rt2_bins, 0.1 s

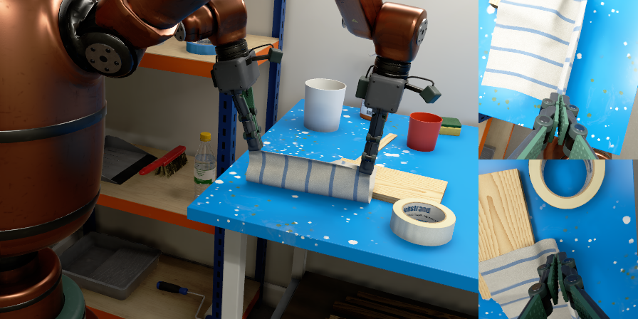R 295 -660 94, -1 8 -100, -100 -3 1, 2. L 288 -425 97, 7 -27 -96, -100 -4 -6, 1. Camera -709 -777 522, 85 33 -41, 38 -92 5

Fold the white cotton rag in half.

0 142 128 127 132 130 128 255 142 129 125 126 128 128 255
